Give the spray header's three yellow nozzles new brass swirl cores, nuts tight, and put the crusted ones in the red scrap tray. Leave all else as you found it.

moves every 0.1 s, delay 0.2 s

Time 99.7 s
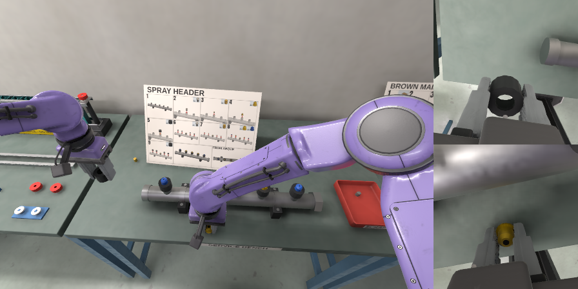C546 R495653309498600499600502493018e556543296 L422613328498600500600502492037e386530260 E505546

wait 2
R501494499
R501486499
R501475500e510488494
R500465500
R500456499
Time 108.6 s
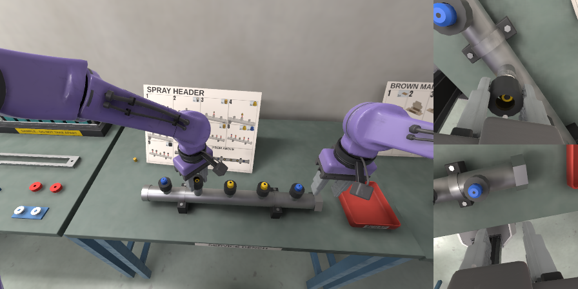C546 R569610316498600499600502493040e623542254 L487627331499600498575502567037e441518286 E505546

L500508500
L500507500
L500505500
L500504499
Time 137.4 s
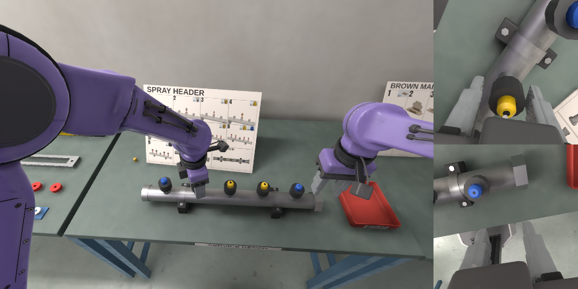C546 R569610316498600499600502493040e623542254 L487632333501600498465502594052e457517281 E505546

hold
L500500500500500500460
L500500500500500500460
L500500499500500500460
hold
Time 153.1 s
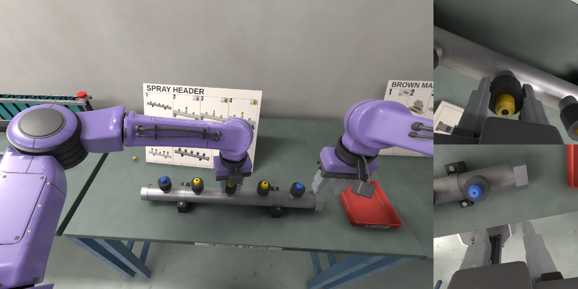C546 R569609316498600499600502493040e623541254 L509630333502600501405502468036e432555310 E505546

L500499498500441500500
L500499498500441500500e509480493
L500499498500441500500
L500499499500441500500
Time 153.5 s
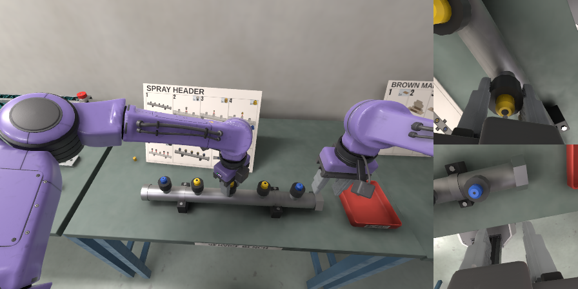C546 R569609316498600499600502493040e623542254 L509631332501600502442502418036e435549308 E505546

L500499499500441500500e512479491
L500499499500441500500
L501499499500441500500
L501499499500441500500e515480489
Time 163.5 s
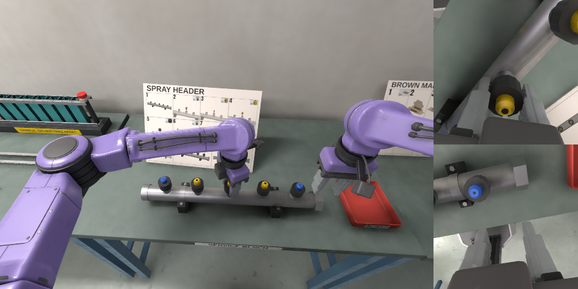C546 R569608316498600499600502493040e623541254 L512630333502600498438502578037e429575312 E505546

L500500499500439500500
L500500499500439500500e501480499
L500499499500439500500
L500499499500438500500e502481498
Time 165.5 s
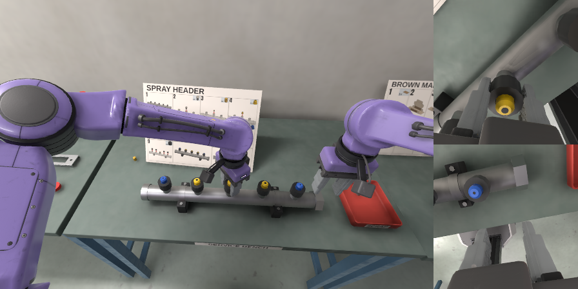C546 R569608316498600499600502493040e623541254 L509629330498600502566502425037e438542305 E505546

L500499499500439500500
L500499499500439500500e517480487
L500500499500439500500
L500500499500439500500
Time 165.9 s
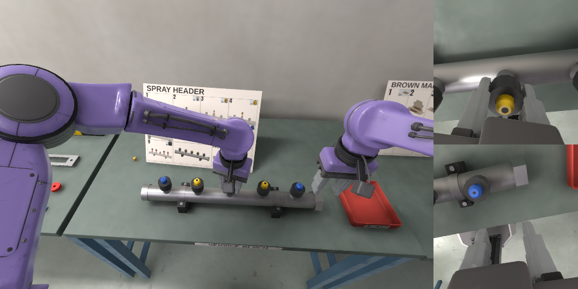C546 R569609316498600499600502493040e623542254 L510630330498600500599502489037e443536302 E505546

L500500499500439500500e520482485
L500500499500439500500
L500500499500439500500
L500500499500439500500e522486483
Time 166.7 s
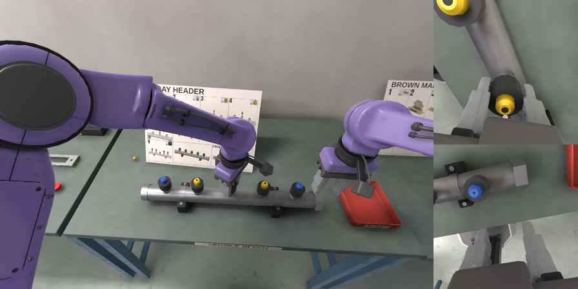C546 R569609316498600499600502493040e623542254 L512630331499600498537502593037e456526291 E505546

L500499499500448500500
L500499499500458500500
L500499499500473500500
hold
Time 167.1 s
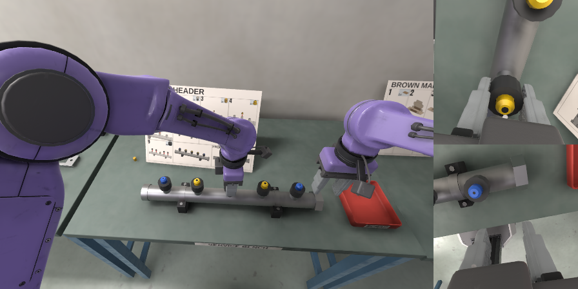C546 R569609316498600499600502493040e623542254 L512630332501600498487502599037e462523286 E505546

hold
hold
hold
hold
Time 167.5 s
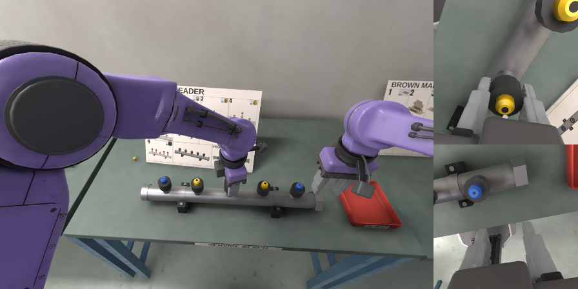C546 R569609316498600499600502493040e623542254 L512630332501600498474502597037e464523285 E505546

L500499499500501500515
hold
hold
L500500500
hold
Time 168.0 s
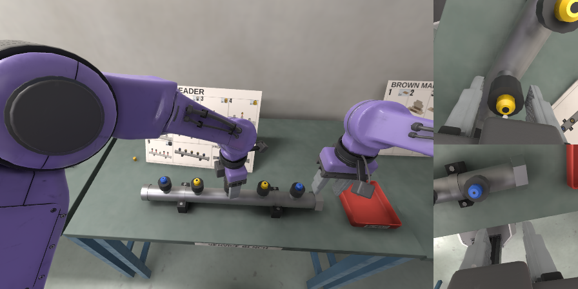C546 R569609316498600499600502493040e623542254 L512630332501600498475502597052e464523285 E505546

hold
hold
L500500499500510500500
L500500500500523500500e488503508
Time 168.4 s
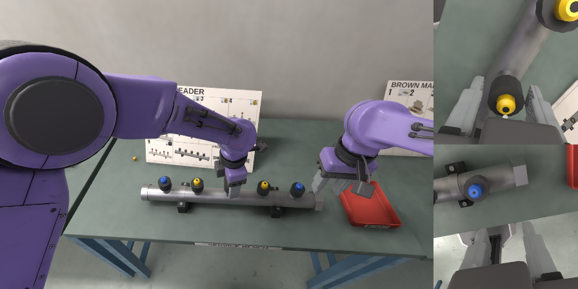C546 R569609316498600499600502493040e623542254 L512630332501600498475502597052e464523285 E505546

L500500500500541500500
L500500500500555500500
L499500500500565500500e473510520
L500500499500569500500
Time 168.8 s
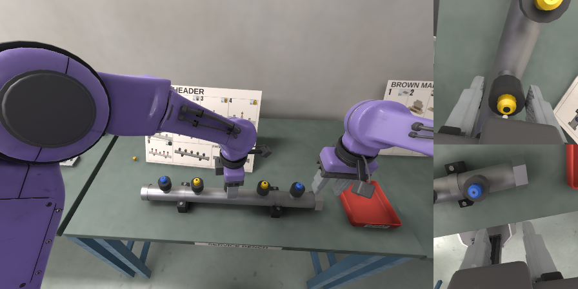C546 R569609316498600499600502493040e623542254 L512629331500600498509502600052e460524288 E505546

L500500500500570500500
L500500501500571500500e472517522
L500500501500571500500
L500500501500571500500
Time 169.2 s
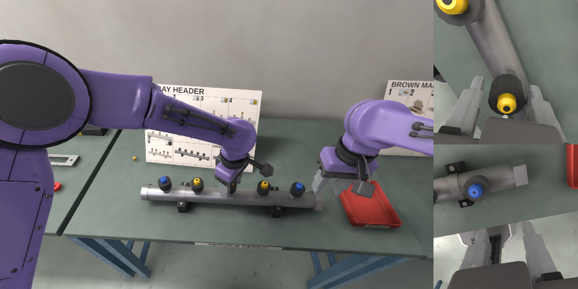C546 R569609316498600499600502493040e623542254 L512630330498600498580503560052e452528295 E505546

L500500500500571500500e475522519
L500499500500571500500
L500500500500571500500e477526517
L499500500500571500500
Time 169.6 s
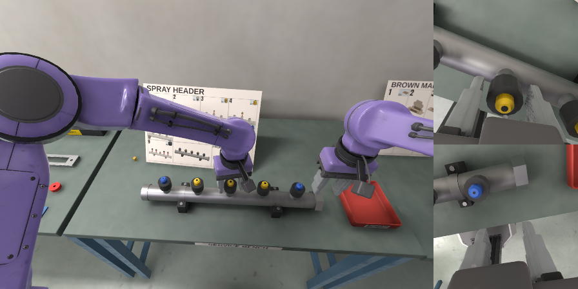C546 R569609316498600499600502493040e623542254 L511630329498600500600502497052e444534301 E505546

L499500500500571500500e481527515
L499500500500571500500
L500500500500571500500e485527513
L500500500500571500500
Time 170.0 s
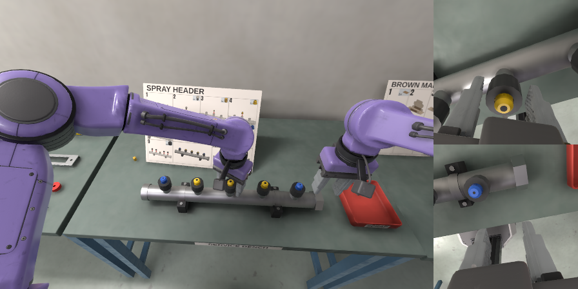C546 R569609316498600499600502493040e623542254 L509629330498600501570502429052e438542305 E505546

L500500500500571500500e488527510
L500500500500571500500
L500500500500572500500e490527508
L500500500500572500500
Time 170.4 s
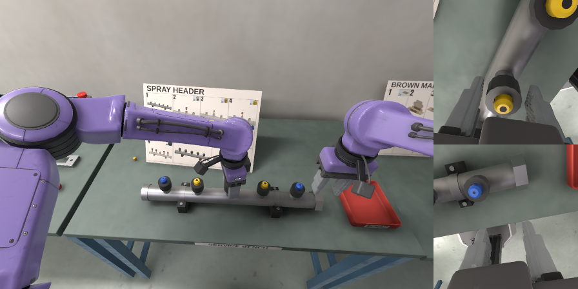C546 R569609316498600499600502493040e623542254 L509630331500600502502502400052e434550308 E505546

L500500500500572500500e492527506
L500500501500571500500
L500500500500571500500e493526505
L500500500500571500500
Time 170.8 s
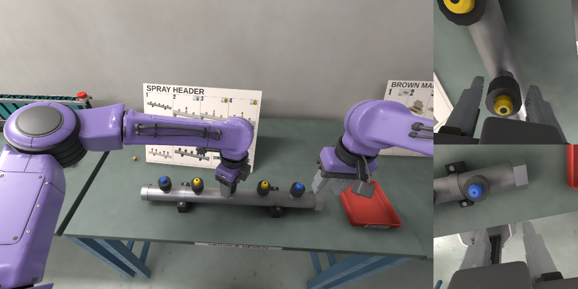C546 R569608316498600499600502493040e623541254 L509629332501600501425502433052e431558310 E505546

L500500500500571499500e495525504
L499500500500571499500
L499500500500571499500e496526502
L500500500501572500500
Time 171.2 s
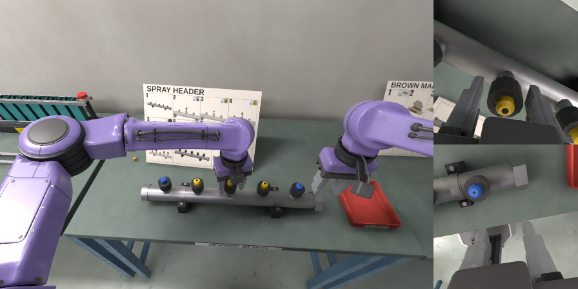C546 R569609316498600499600502493040e623542254 L510630333502600500400502494052e430566312 E505546

L500500500501572500500e498526501
L500500500501572500500
L500500500500571500500e499525500
L500501500500570500500
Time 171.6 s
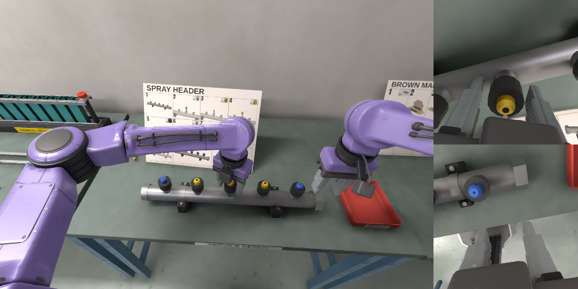C546 R569608316498600499600502493040e623541254 L511629333502600499424502565052e429573312 E505546

L500500500500561500500
L500500500500549500500e501516499
L500500500500531500500
hold
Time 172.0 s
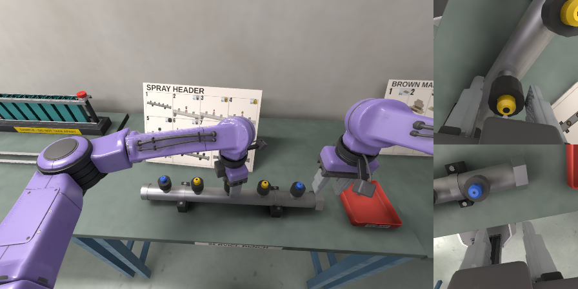C546 R569608316498600499600502493040e623542254 L512629332501600498487502599052e429579312 E505546

hold
L500500500500502500500
hold
hold
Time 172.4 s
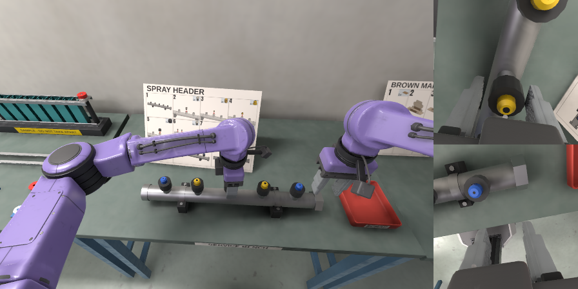C546 R569609316498600499600502493040e623542254 L512630332500600498496502600052e429581312 E505546

L500500500500500500460
L500500500500500500460
L500500500500500500460
L500500498500500500490
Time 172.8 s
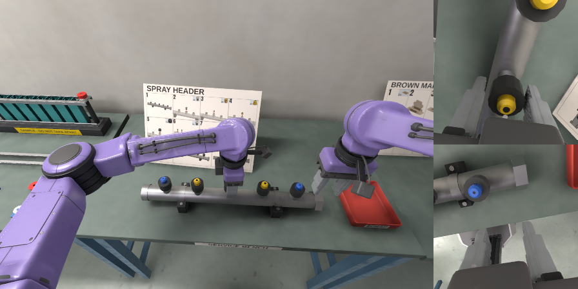C546 R569609316498600499600502493040e623542254 L512630332500600498496502600037e429581312 E505546

L500500498500500500490
L500500498500500500490
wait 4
L500500498500491500500
L500500498500480500500
L500500498500465500500e500490501
L500500498500453500500
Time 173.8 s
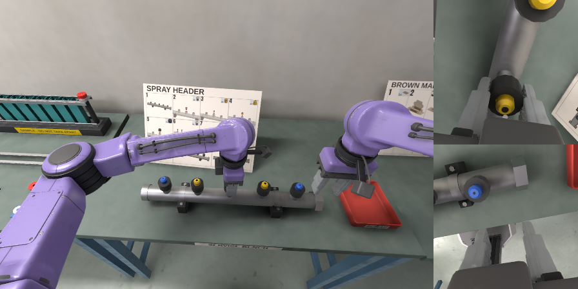C546 R569609316498600499600502493040e623542254 L512630332500600498493502600037e429580312 E505546

L500500498500445500500
L500499498500441500500e499481500
L500499498500439500500
L500499498500439500500e501482500
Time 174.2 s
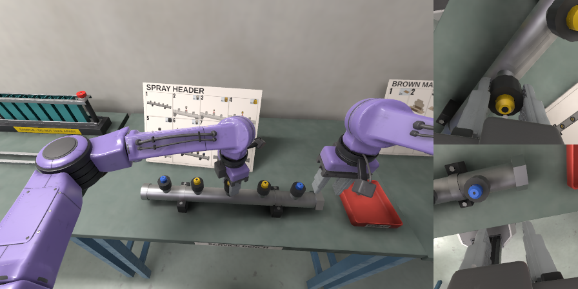C546 R569608316498600499600502493040e623541254 L512629333501600498448502585037e429574312 E505546

L500499498500439500500
L500499498500439500500
L500499498500438500500e502480498
L500499498500438500500
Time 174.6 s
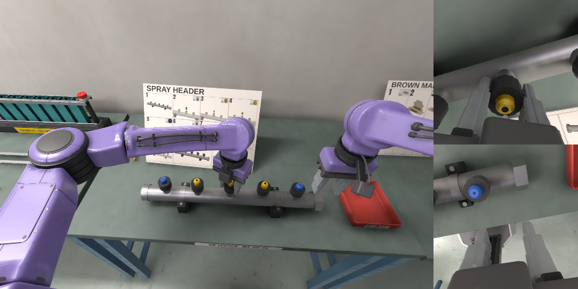C546 R569610316498600499600502493040e623542254 L511631333502600500404502529037e429570312 E505546

L500499498500438500500
L500499498500439500500e503479497
L500499498500439500500
L500499498500438500500e504480497
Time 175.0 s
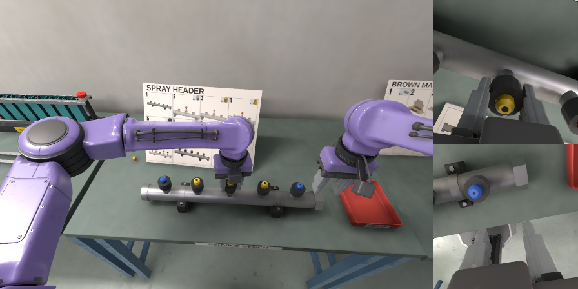C546 R569608316498600499600502493040e623541254 L510629333502600501404502473037e430562311 E505546

L500499498500438500500
L500499498500438500500e506479495
L500498498500439500500
L500498498500438500500e507478494
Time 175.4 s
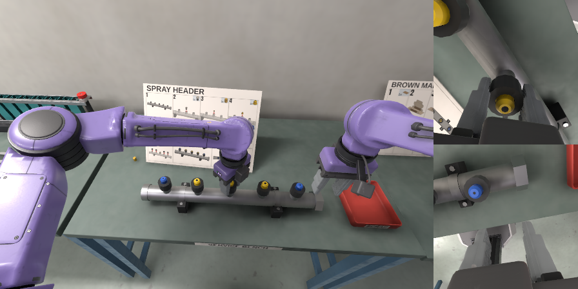C546 R569609316498600499600502493040e623542254 L509630332501600502440502420037e432556310 E505546

L500498498500438500500
L501498499500438500500e509478493
L500498499500439500500
L500498499500439500500e511478491
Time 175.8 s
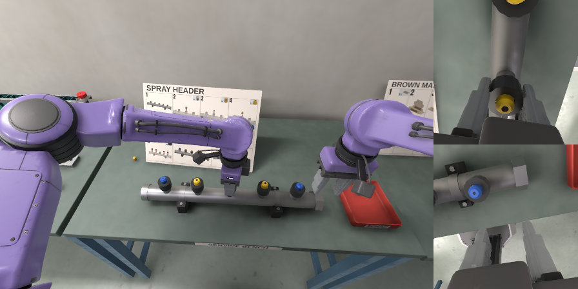C546 R569609316498600499600502493040e623542254 L509629331499600502509502400037e434549308 E505546

L500498499500439500500
L500498499500438500500e512478490
L500498499500438500500
L500498499500439500500
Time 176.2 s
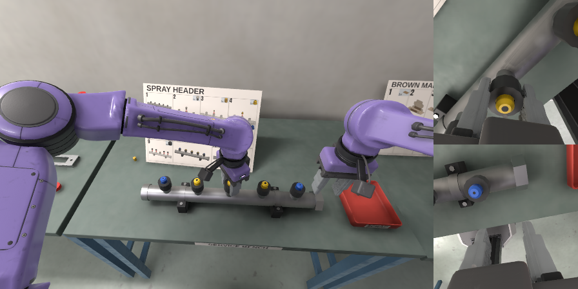C546 R569609316498600499600502493040e623541254 L509629330498600501567502426037e437542305 E505546

L500498499500439500500e516478487
L500498499500439500500
L500498499500439500500e517480486
L500498499500439500500
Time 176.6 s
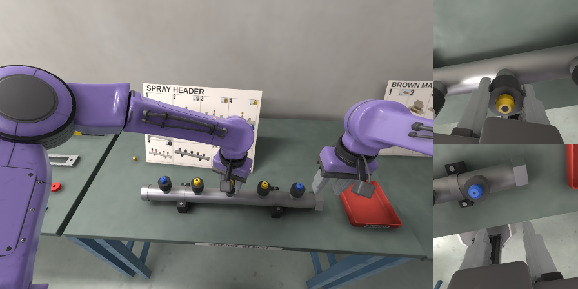C546 R569609316498600499600502493040e623542254 L510629330498600500597502474037e442536301 E505546

L500498499500439500500e519482485
L500498499500439500500
L500498499500439500500
L500498499500440500500e522485482
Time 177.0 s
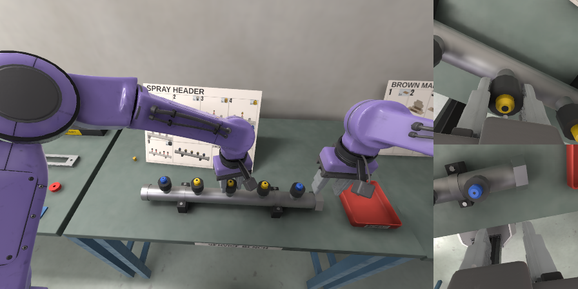C546 R569609316498600499600502493040e623542254 L512629330498600499589502546037e448530297 E505546

L500498499500440500500
L500498499500440500500
L500498499500439500500e523489482
L500498499500441500500
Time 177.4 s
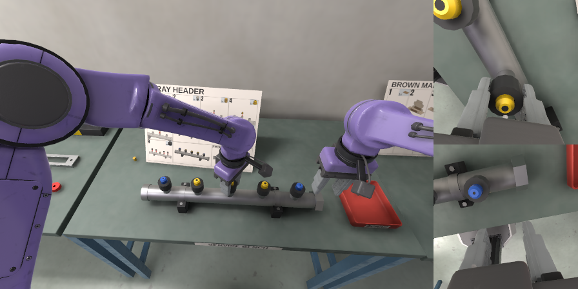C546 R569609316498600499600502493040e623541254 L512629331500600498543502590037e455525291 E505546

L500498499500448500500
L500499499500459500500
L500499499500473500500
hold
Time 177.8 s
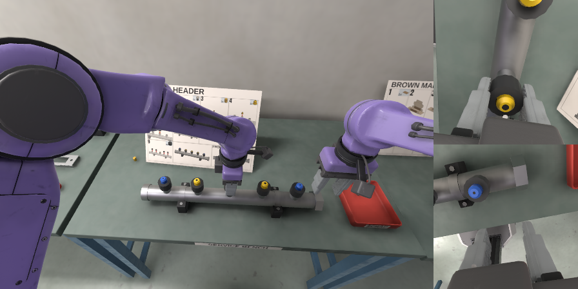C546 R569609316498600499600502493040e623542254 L512629332501600498492502600037e462523286 E505546

hold
hold
hold
hold
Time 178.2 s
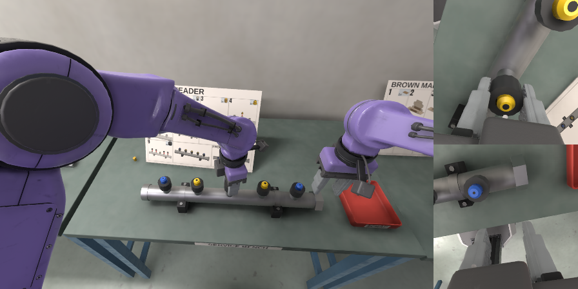C546 R569609316498600499600502493040e623542254 L512629332501600498475502597037e463522285 E505546

L500497499
L500495500
L500491500
L499488500
L499484500e493494497
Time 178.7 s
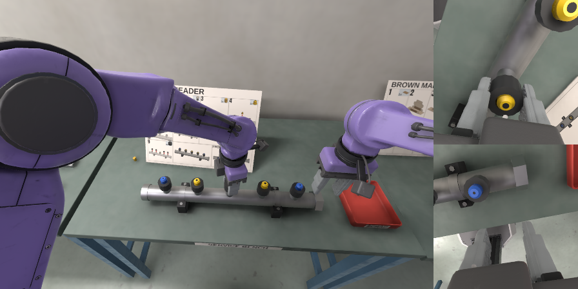C546 R569609316498600499600502493040e623542254 L512627332501600498475502597037e463522284 E505546

L499481500
L500477500
L500475500500501500500
L500478500500507500500
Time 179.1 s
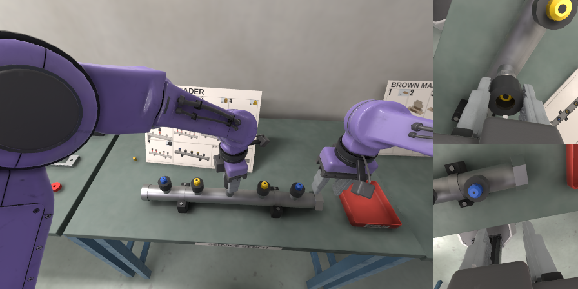C546 R569609316498600499600502493040e623542254 L512621332501600498475502597037e461520283 E505546

L499483500500515501500
L497487499500521501500
L494489498500524500500e482498504
L488491496499525500500
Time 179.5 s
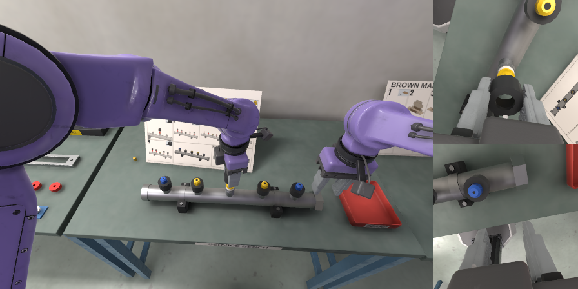C546 R569609316498600499600502493040e623542254 L512616332501600498486502599037e458518282 E505546

L482493495499525500500
L478495494500525500500
L474497493500525500500
L472499492500525500500
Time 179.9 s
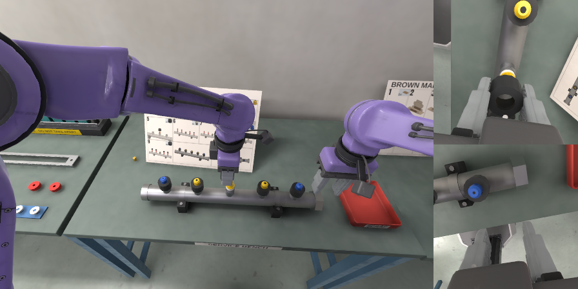C546 R569609316498600499600502493040e623542254 L508613330500600498513502599037e451517283 E505546

L470500491500525500500e465497500
L468500491500525500500
L466500490500525500500
L463499490500525501500
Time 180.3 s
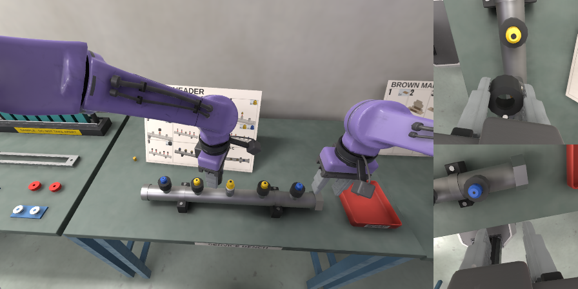C546 R569609316498600499600502493040e623542254 L499613327500600498539502592037e441515282 E505546

L462499490500525501500e459501495
L461500489499525501500
L461500489499525500500
L460500488499525500500
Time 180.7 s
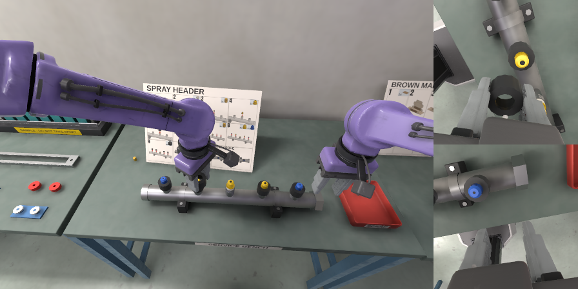C546 R569609316498600499600502493040e623542254 L485613323499600498565502576037e428515281 E505546

R499500500 L459500488500525500500
R495500501 L458501488500525501500e454511487
R489501502 L459503488500525501500
R481501505 L460508487500526501500
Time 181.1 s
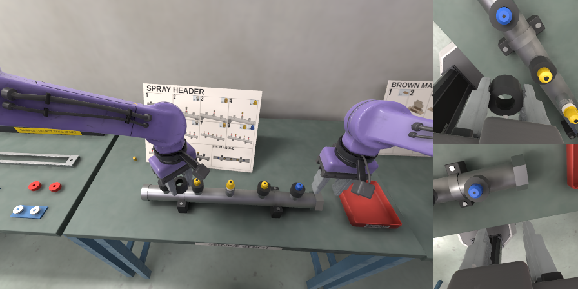C546 R569609316498600499600502493040e623541254 L474613320499600498581502559037e414517277 E505546

R473501507 L462514486500525501500
R466501509 L466521485500525500500
R460501510e474485528 L472527485500525500500e467523496
R455501511 L478531487500525500500
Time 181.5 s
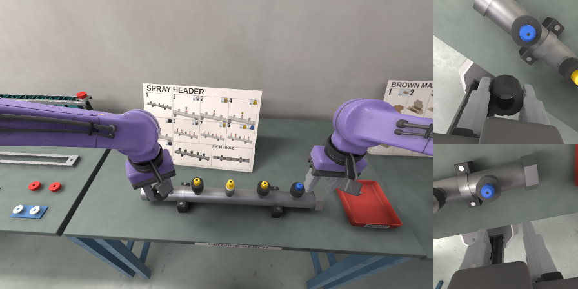C546 R562609318499600499600501493040e618538259 L462617315498600499594502535037e401522273 E505546

R450502513 L483534489500525501500
R447502514e462487534 L488536492500525501500
R445503514 L492536493500524500500e490522514
R444503514 L495535496500518500500
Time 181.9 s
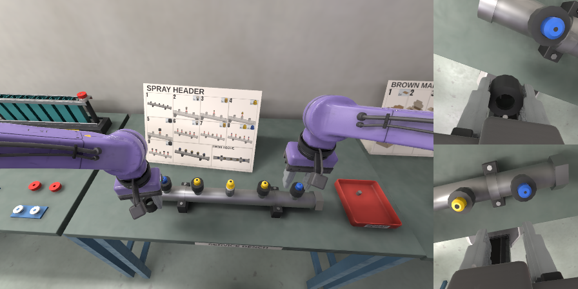C546 R545610322499600498600501493040e608533269 L455628311497600499600503505037e394529275 E505546

R443502513 L497534497
R444502513e455497528 L498532498
R446502513 L499530499
R450503513 L500528500e504512515
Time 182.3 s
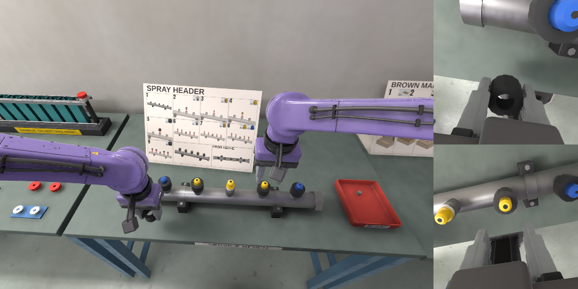C546 R528610327499600498600501493040e594530279 L454639310497600500600503493037e394534280 E505546

R454503512 L500525500
R461509510 L500522500
R470513507e475509516 L500519500
R481517505 L501516500
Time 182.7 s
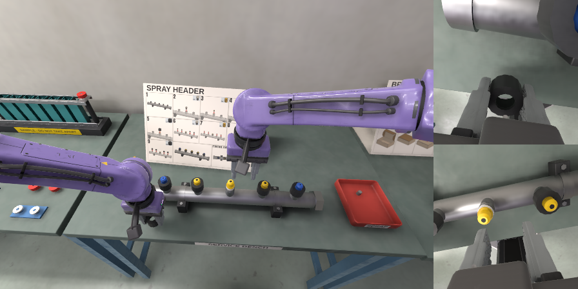C546 R514612330499600498600501493040e581530285 L454646310497600500600503493037e395538284 E505546

R491517503 L501512500
R497513501 L501508499
hold
hold
